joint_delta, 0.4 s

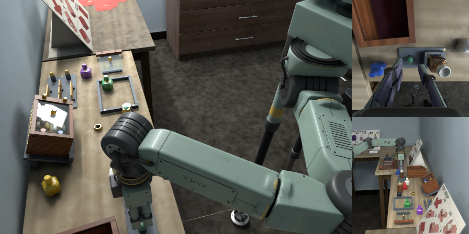R joints -54 95 82 108 83 96 142, 698 -1 89, 0 0 -100, -29 -96 0, 36. Torso joints 618. Camera 804 322 699, -38 -62 -69, -85 52 0

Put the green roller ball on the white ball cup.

R498485522506522483500500
